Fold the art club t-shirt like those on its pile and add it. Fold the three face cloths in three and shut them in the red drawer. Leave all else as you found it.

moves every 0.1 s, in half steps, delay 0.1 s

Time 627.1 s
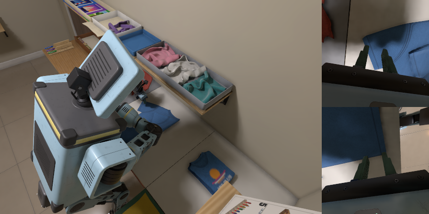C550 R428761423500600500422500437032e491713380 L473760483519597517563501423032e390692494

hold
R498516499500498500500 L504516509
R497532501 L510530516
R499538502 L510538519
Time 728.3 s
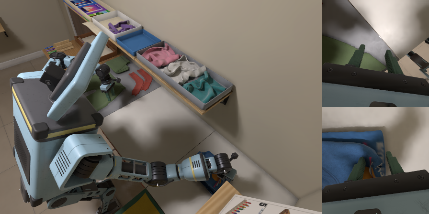C550 R594753339537593508574476437046e499719328 L417742474511598487472490405050e337685501

hold
R502500500500500500491
hold
hold
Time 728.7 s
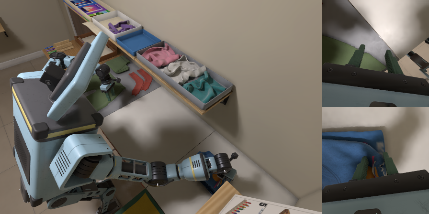C550 R594753339537593508574476437038e499719328 L417742474511598487472490405050e337685501

R500500500500500498490
hold
R500502500
hold
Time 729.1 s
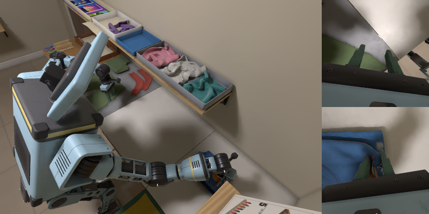C550 R594753339538592508573476437028e499720328 L417742474511598487472490405050e337685501

R500502500500500500490
hold
hold
hold
R500500500500500500491
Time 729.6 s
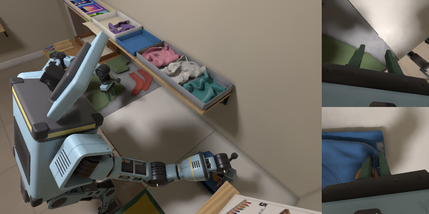C550 R594753339538592508573476437018e499720328 L417742474511598487472490405050e337685501

hold
hold
hold
R500502500500500500495
hold
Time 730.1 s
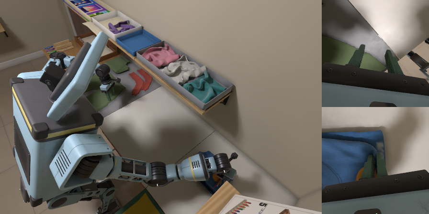C550 R594753339538592508573476437009e499720328 L417742474511598487472490405050e337685501

hold
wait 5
R502492500
R502484500
R502478502
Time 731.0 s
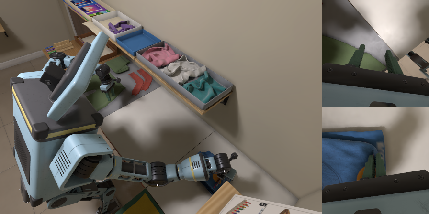C550 R594753339537592508574476437005e499720328 L417742474511598487472490405050e337685501

R500476504500498502500
R502474504
R504476504
R504480506
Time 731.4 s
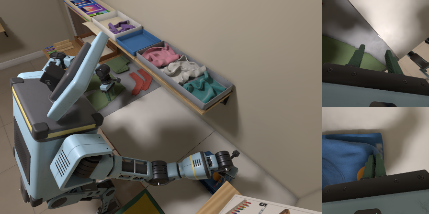C550 R595747340537593509574476437005e500717328 L417742474511598487472490405050e337685501

R506478508
R510478510
R512480509
R512482509
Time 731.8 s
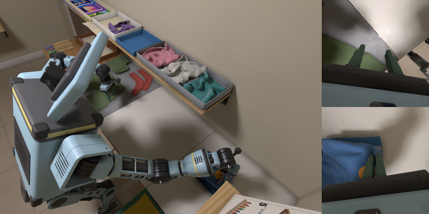C550 R596743341537593509574477437005e502714330 L417742474511598487472490405050e337685501

R510488510
hold
hold
hold
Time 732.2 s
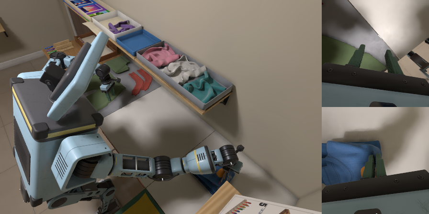C550 R598740343537593509574476437005e504711331 L417742474511598487472490405050e337685501

R500500502
hold
R500500502502500498500
R500498502506502494500
R502498502512502489500
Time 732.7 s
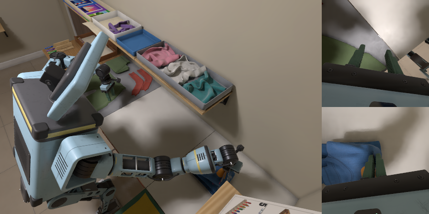C550 R598740343537592509574476437005e504711331 L417742474511598487472490405050e337685501

R504498502517500487500
R504496502519500485500
R504496502519500483500
R504496502519500483500
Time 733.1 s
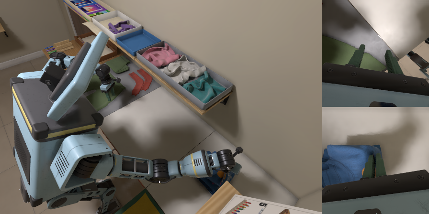C550 R599740344546587519572477434005e501717330 L417742474511598487472490405050e337685501

R504496502521500483500
R504496500521502483500
R504496500519502483500e480528491
R502496502517500485500
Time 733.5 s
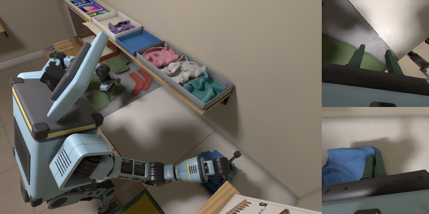C550 R600739344556576532568479430005e496723329 L417742474511598487472490405050e337685501

R502496500515500487500
R502498500512500491500
hold
R500500500
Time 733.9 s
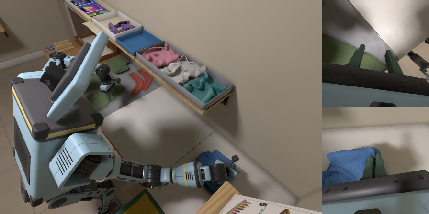C550 R600738344563567539566480428005e493727328 L417742474511598487472490405050e337685501

hold
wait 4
R500506500
R500512502
R500520502502500500500
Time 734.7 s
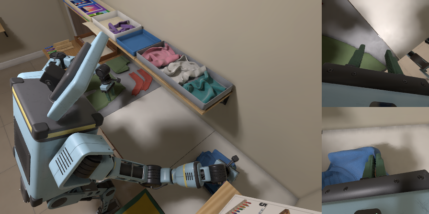C550 R600738344563567540566480428005e493727328 L417742474511598487472490405050e337685501

R500524502
R498526502
R498524500
R500524500
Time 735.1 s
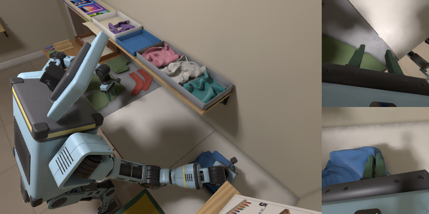C550 R600743345563567540566481428005e492729328 L417742474511598487472490405050e337685501

R500524498
R496526496498500502500
R494526492496500504500
R491524488494502506500
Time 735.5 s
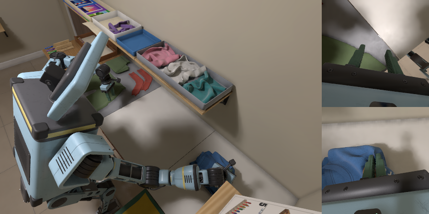C550 R599749344562567540567481428005e490730328 L417742474511598487472490405050e337685501

R487520487492502508500
R487518489492500510500
R490516490492500510500
R492514492492502510500
